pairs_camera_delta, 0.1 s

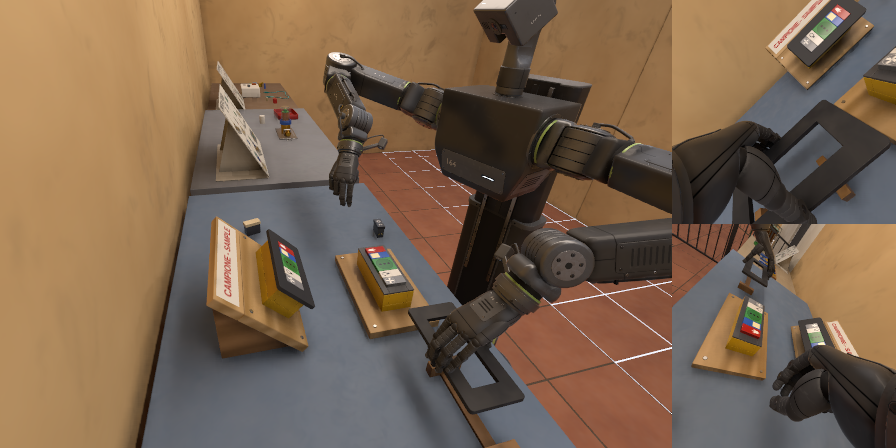R 29 -60 894, -4 86 51, -25 49 -84, 6, tips 13 30 104, 19 48 105, 5 48 105, -8 34 55, -18 33 50. L 196 199 555, -4 86 51, 96 -10 25, 81, tips 13 11 103, 17 -89 104, 3 -88 105, -10 -88 103, -23 -81 89. Base. Camera 539, 4 -86 -51

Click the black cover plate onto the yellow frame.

R: position x=+0 y=+0 z=+0 grip=-1 thumb thumb_x=+0 thumb_y=+0 thumb_z=+0 index index_x=+0 index_y=+0 index_z=+0 middle middle_x=+1 middle_y=+0 middle_z=+0 ring ring_x=+0 ring_y=+0 ring_z=+1 little little_x=+0 little_y=+0 little_z=+0 | L: position x=-14 y=-21 z=+27 rotation rx=+0.2 ry=+0.1 rz=+0.0 grip=-9 thumb thumb_x=+0 thumb_y=-22 thumb_z=+4 index index_x=+0 index_y=+12 index_z=+3 middle middle_x=+0 middle_y=+5 middle_z=+0 ring ring_x=+0 ring_y=+3 ring_z=+1 little little_x=+0 little_y=+0 little_z=+0 | base forward=+0 left=+0 turn_left=+0.0
